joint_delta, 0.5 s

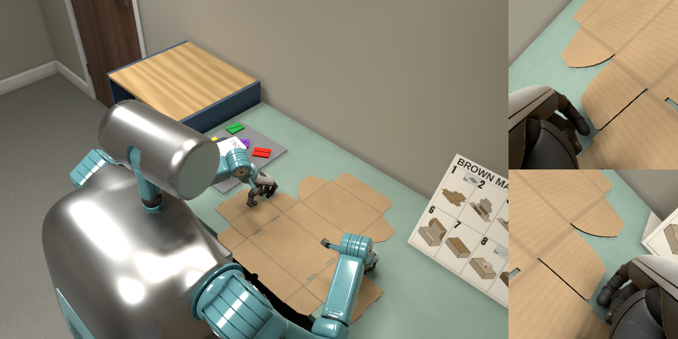R joints 31 17 -24 93 14 -82 24, 531 -201 -1, -13 0 -99, 99 -1 -13, 27, tips 16 17 106, 16 76 107, 6 44 74. L joints 33 22 -31 93 19 -80 30, 531 200 -1, -14 0 -99, -99 0 14, 27, tips 16 -18 107, 16 -76 107, 6 -44 75. Torso joints 346. Base. Camera -238 -596 1146, 50 54 -67, 73 -68 0

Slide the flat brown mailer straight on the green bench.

R471503495546490479516501t500499500i499502502m500500499 L473507498548490480518501t501501499i499499501m500500500
